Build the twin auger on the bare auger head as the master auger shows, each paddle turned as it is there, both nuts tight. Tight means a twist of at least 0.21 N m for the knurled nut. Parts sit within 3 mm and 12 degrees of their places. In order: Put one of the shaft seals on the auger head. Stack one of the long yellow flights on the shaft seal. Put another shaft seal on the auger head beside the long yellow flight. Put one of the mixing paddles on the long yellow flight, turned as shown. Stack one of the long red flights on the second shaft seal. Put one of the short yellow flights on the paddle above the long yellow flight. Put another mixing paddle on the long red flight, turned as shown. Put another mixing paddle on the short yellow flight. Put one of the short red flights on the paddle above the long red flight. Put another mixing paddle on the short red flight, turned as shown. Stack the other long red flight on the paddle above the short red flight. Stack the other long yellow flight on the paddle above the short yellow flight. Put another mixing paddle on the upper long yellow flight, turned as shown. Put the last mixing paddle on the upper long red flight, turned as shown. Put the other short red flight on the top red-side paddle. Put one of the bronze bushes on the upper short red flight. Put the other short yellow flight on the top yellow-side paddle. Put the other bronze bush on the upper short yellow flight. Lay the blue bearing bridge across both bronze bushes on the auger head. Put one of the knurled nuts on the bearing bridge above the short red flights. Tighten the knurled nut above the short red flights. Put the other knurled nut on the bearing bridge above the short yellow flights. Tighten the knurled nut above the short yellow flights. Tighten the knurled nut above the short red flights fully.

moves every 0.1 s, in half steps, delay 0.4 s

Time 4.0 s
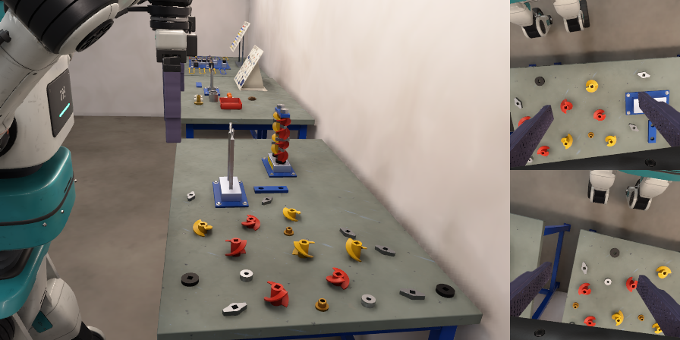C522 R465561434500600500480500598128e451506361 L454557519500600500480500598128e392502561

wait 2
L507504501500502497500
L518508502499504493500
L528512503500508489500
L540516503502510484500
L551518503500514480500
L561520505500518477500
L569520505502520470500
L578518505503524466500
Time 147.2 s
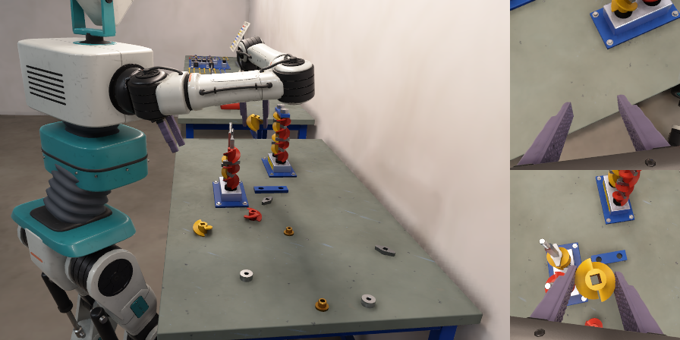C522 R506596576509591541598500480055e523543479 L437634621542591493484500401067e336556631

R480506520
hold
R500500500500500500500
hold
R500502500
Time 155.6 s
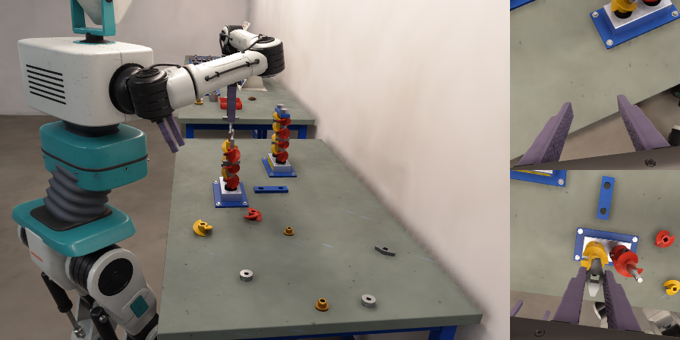C522 R486597591500600500513500401026e510536520 L437634621542591493484500401067e336556631

R500526500
R500536500
R500538500
R500536500
R500538500
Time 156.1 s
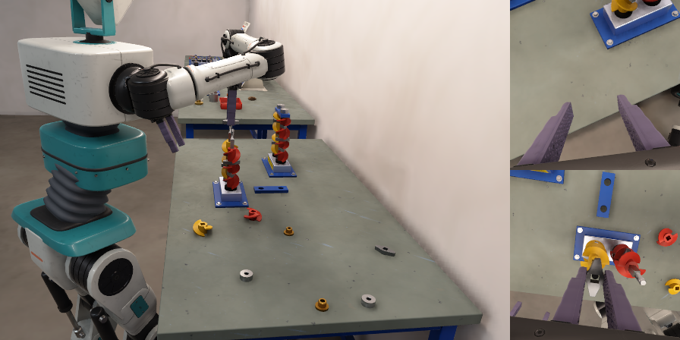C522 R485601591498600499512500401026e510538520 L437634621542591493484500401067e336556631

R500538500
R500530500
R500520500501500501513
hold
R500502500
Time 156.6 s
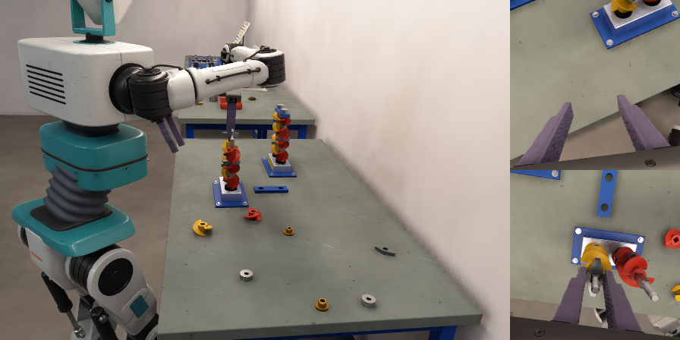C522 R485610591498600499512499401026e511543521 L437634621542591493484500401067e336556631

hold
hold
hold
hold
hold
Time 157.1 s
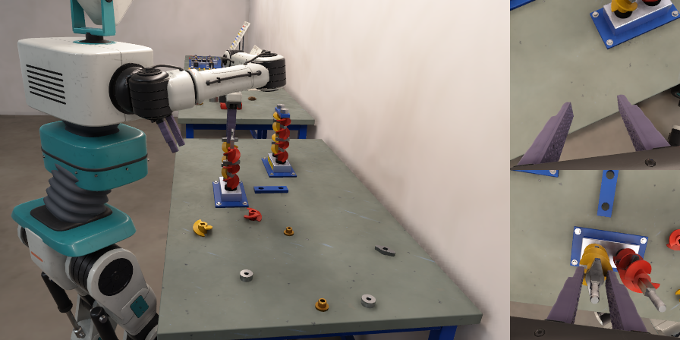C522 R485615591497600500512500401039e511545520 L437634621542591493484500401067e336556631

R525496503
R552494502500502497500
R574496486500508494500
R588500470501512493505
R588506455500514492500
R582510447500516492500e524492445
R580512441500516492500e525496437
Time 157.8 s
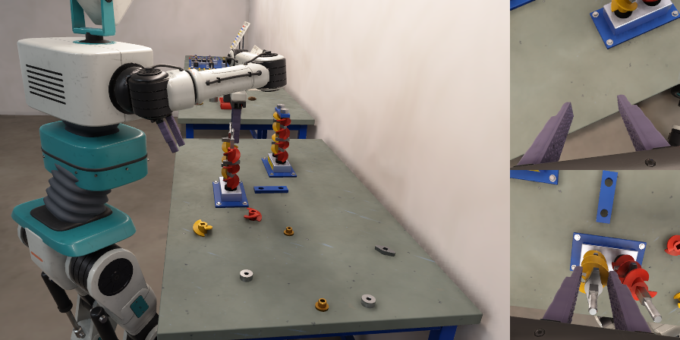C522 R489615592498600500512500401039e512545519 L437634621542591493484500401067e336556631

R577514438499516490500e522502437
R574518436499516490500
R573516434499514490500
R571516433497514491500
R571518433497514491500
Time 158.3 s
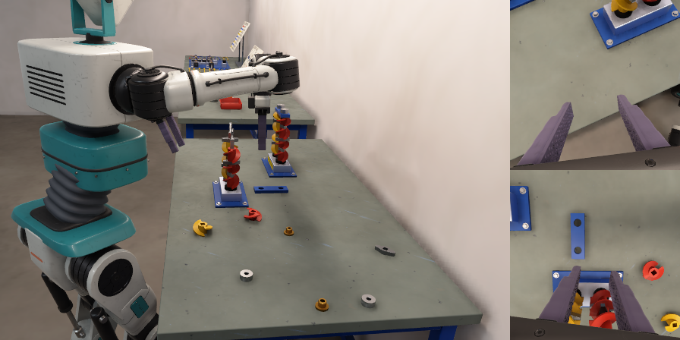C522 R512616581505600500499500400044e519545504 L437634621542591493484500401067e336556631

R570518431499516490500
R570518431499516490500
R570518431497514491500
R570518431497514491500
R568518430497516491500e499502459
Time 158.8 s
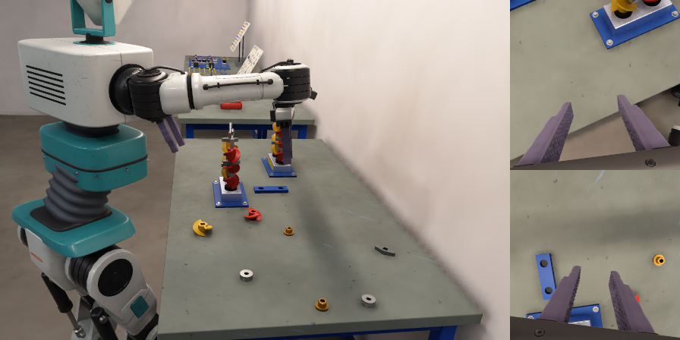C522 R535621561514599498483500401044e523547488 L437634621542591493484500401067e336556631

R567520428496516490500
R570522431496514490500
R568524430496514493500
R567526431497516491500
R567528431496516490500
